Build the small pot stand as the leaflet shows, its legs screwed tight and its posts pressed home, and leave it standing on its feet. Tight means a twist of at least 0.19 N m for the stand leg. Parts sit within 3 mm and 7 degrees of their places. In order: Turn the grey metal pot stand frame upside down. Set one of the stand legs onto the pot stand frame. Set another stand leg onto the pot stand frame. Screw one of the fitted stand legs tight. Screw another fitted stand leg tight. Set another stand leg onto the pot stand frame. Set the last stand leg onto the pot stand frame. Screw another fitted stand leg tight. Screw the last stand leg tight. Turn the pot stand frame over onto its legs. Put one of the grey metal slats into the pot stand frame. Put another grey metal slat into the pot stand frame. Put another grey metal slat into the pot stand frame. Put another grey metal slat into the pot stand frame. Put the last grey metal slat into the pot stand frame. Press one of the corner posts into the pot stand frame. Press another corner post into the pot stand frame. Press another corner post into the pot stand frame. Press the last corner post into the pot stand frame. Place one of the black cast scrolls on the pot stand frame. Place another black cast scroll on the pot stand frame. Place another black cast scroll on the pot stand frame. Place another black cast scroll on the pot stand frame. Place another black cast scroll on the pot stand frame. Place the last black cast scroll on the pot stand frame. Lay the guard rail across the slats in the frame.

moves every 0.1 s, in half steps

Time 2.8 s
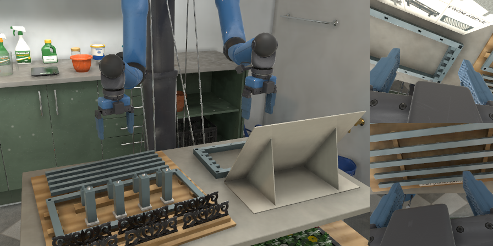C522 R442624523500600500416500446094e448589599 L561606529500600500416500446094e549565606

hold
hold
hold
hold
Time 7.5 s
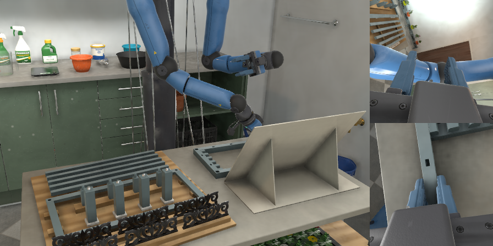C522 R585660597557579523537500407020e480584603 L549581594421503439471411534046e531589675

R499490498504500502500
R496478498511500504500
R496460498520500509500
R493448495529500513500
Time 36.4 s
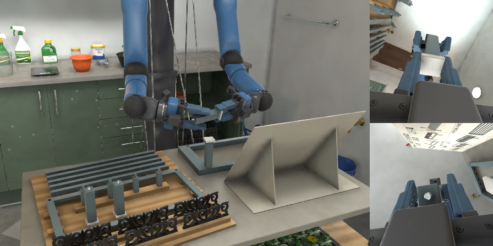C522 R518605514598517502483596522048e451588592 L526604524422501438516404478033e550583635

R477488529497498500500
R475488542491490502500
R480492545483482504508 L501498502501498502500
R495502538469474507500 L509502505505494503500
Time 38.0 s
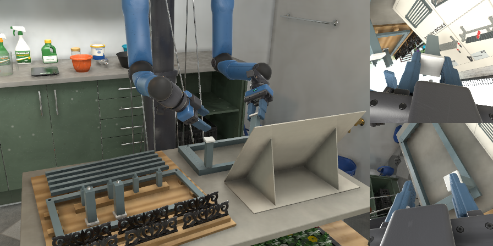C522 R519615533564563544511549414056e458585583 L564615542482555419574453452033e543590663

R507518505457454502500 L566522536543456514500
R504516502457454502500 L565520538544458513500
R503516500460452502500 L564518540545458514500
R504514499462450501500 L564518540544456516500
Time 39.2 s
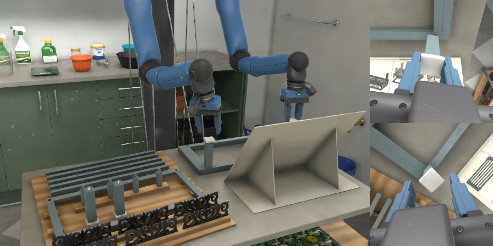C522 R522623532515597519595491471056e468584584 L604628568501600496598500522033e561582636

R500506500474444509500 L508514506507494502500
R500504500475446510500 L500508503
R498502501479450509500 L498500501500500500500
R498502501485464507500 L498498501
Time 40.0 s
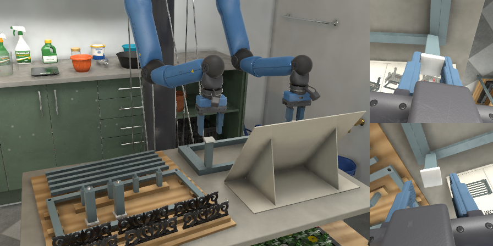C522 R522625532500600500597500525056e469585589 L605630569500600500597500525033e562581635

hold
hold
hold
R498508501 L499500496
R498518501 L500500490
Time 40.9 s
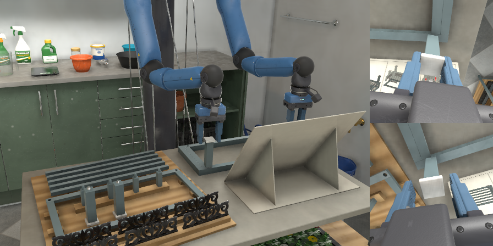C522 R521633532500600500597500525055e468586590 L605631566499600500597501524033e563580633

R500508500 L500502500
R500502500500502500460 L500502500
R498500501500502500466 L500504500
R498500501500500500500 L498506501
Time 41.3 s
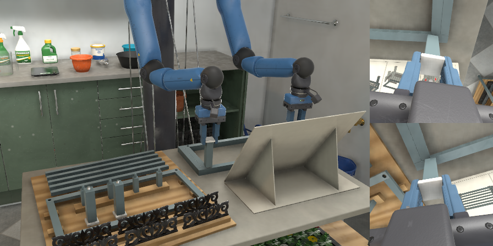C522 R522634532500600500597500524033e468586590 L605632566499600500597501524033e563580633

L498504501
L500504500
hold
L501500502500506500500
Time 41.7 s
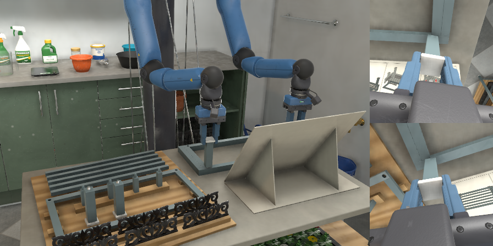C522 R522634532500600500597500525033e468586590 L605633566499600500597501524033e563580633

L501498502500544500500
L500498500500582500500
L500498500500598500500
L500498500500602500500
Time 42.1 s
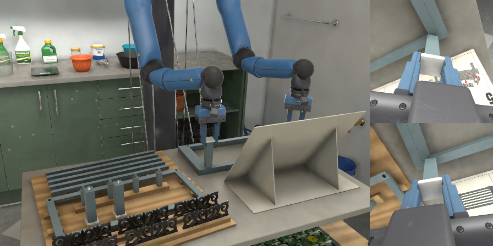C522 R522634532500600500597500525033e468586590 L605633566499600501593501464033e563580633

L500498500500602500500
L499498498500602500500
L499498498500602500500
L499496498498596501500
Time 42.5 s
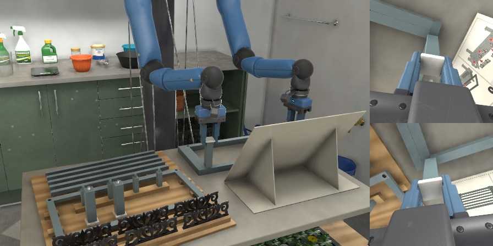C522 R521634532500600500597500525033e468586590 L605633566500600501541501409033e563579632

L499492498500558500500
L500488500500520500500
L498484501
L498484501
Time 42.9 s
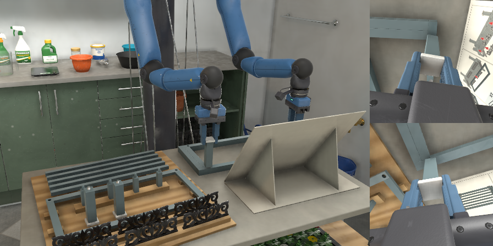C522 R521633532501600501597499525033e468586590 L605632566501600502524501403033e562580633

R498500501
L500490500
hold
hold
hold
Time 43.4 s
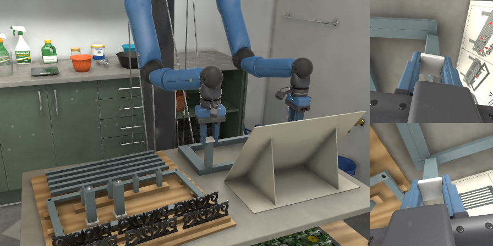C522 R522633532501600501597499525033e468586590 L605632566501600502524501403033e562580633

R498500501498546501500 L498492501500548503500
R498500501500592503500 L498494501500596503500
R498500501500608503500 L498494501500610503500
R498500501500610503500 L498494501500612503500
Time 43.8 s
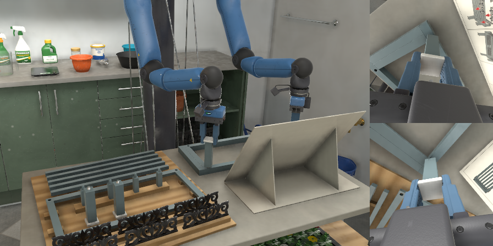C522 R522633532501600501592499460033e468586590 L605632566501600501457502410033e562580633

R497500500500610503500 L498494501500614503500
R497500500500610503500 L497494500498614501500
R497500500498610501500 L497494503498614501500
R497500500498610501500 L497496503498614501500
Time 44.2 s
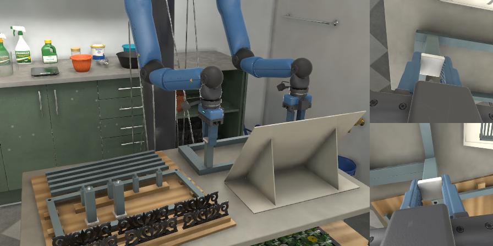C522 R522633532501600500530500405033e468586590 L605632565502600501403502475033e562580633

R497500500500608503500 L498496501498612501500
R497500500500608503500 L498494501498612501500
R497500500498610501500 L498494501498614501500
R497500500498610501500 L498494501498614501500
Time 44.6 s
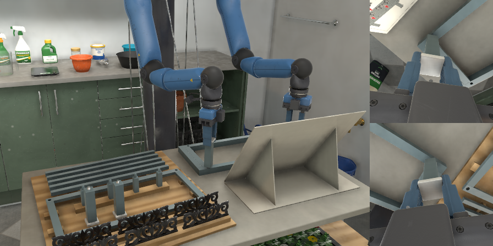C522 R522634532501600500449500414033e468586590 L605633565501600500419501558033e562580634

R497500500500610503500 L498494501498612501500
R497500500500610503500 L498494501498612501500
R496500501498610501500 L498494501498614501500
R496500501498610501500 L498494501498606501500
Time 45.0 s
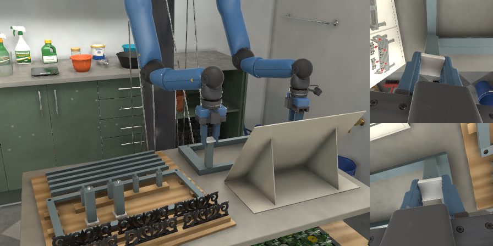C522 R522634532500600500402500481033e468586590 L605633566500600499491501600033e562580634

R496500501501608502500 L498494501498564501500
R497500500500608500500 L498492501500522500500
R496500501500610500500
R497500500500610500500
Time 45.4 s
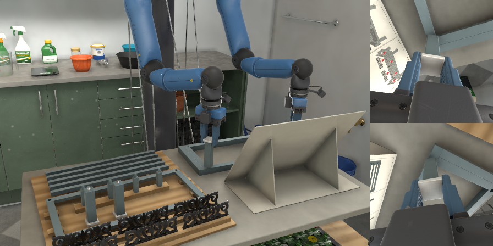C522 R522634532500600500420500560033e468586590 L605633566500600499510501599033e562580634

R497500500501610502500 L498494501
R497500500500610500500
R497500500500610500500
R497500500501602502522 L497494500498500501522
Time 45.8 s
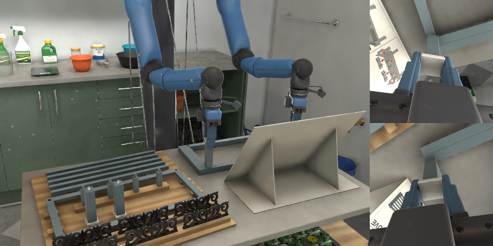C522 R522634532500600500491500600033e468586590 L605633566500600499510501599033e562580634

R497500500500562500500
R497500500500520500500
hold
R500498500500500500500
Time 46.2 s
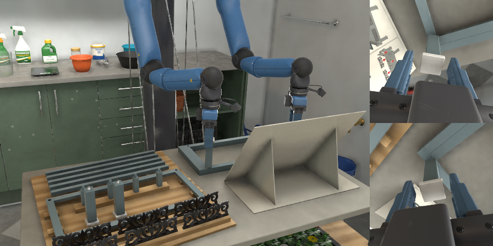C522 R521634532500600500510500600055e468586590 L604632566500600499510501599055e562580634

hold
R501500502500492500500 L501502502500492500500
R501500502500452500500 L501500502500452500500
R500498500500410500500 L498500501500410500500
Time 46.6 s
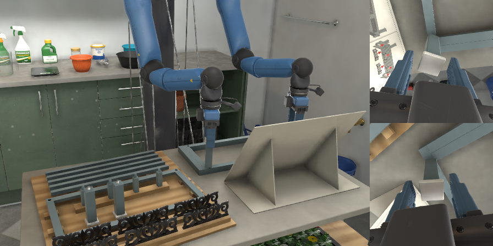C522 R522634532500600500484500599055e468586590 L605632566500600499484501599055e562580634

R500498500500392500500 L498500501500394500500
R498498501500390500500 L499500498500390500500
R498498501500390500500 L500498500500388500500
R500500500500388500500 L500500500500388500500
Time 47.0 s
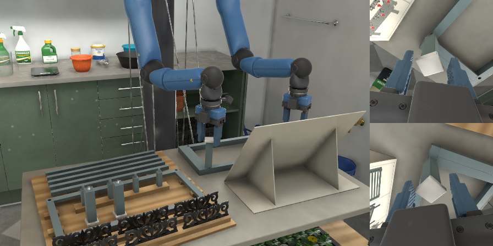C522 R521634532500600500415500553055e468586590 L605632566501600499415502553055e562580634

R500500500500388500500 L500500500500390500500
R500498500500390500500 L500500500500390500500
R500498500500390500500 L500498500500388500500
R500500500500388500500 L498498501500388500500
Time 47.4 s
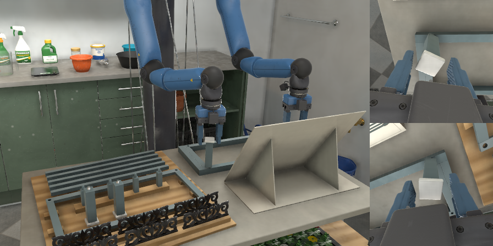C522 R522634532500600500404500471055e468586590 L605632566502600500404502471055e562580633

R500500500500388500500 L498498501498390501500
R500500500500390500500 L500500500498390501500
R500498500500390500500 L500500500500388500500
R500498500500388500500 L500498500500388500500
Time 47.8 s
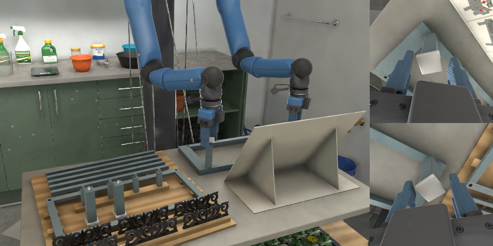C522 R522634532500600500459500409055e468586590 L605632566501600501459501409055e562580633

R500500500500388500500 L500498500500390500500
R498500501500390500500 L500500500500390500500
R498500501500390500500 L500500500500388500500
R498500501500388500500 L501500502500388500500
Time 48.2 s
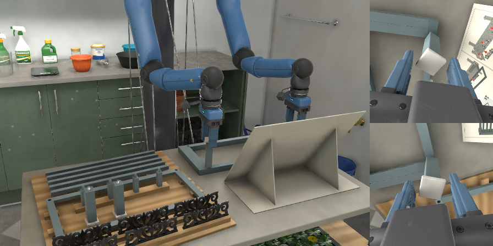C522 R522634532500600500543500410055e468586590 L605632566500600501543501410055e563580633

R500500500500388500500 L500500503500390500500
R500500500499390498500 L498498501500390500500
R500498500499390498500 L499498498500388500500
R498498501500398500460 L499500498500396500460
